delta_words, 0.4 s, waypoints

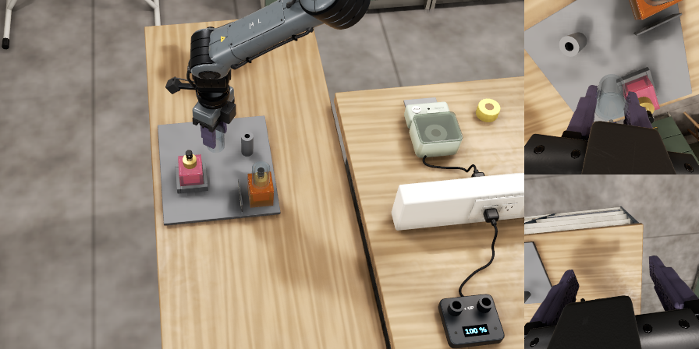R -280 1214 1407, 0 100 0, -21 0 98, 94. L -85 1344 1042, -1 100 0, -47 0 -88, 38. Base. Camera 1474, 1 82 57, 100 -1 0

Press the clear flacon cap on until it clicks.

R right 0 L left 53 up 37 near 36 tipaway 0 close 38 B500500500
